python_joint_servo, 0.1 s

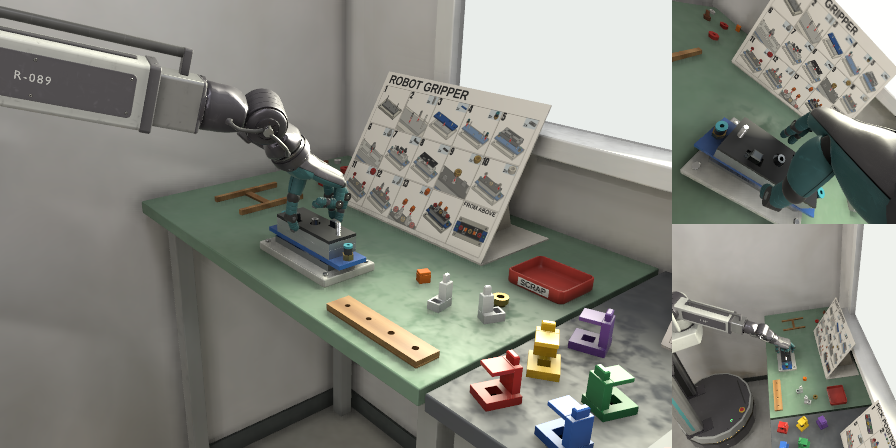R joints 36 75 46 18 -41 -26, 572 -311 78, 0 3 -100, 95 -32 -1, 71, tips 15 4 122, 24 90 123, 6 90 123, -9 31 77, -18 32 69. Torso joints 708. Base. Camera -331 -993 529, 76 53 -38, 58 -82 0
arm.servo_j([0.624, 1.303, 0.046, 0.306, -0.716, -0.457])
arm.gripper.move(0.071)
arm.move_thumb(0.015, 0.004, 0.122)
arm.move_index(0.024, 0.090, 0.123)
arm.move_middle(0.006, 0.090, 0.123)
arm.move_ring(-0.009, 0.031, 0.077)
arm.move_little(-0.018, 0.032, 0.069)
torso.move(0.708)
base.move(0.000, 0.000, 0.000)

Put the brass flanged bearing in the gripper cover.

arm.servo_j([0.625, 1.332, 0.042, 0.297, -0.744, -0.445])
arm.move_middle(0.006, 0.091, 0.123)
arm.move_ring(-0.009, 0.032, 0.078)
arm.move_little(-0.018, 0.032, 0.070)
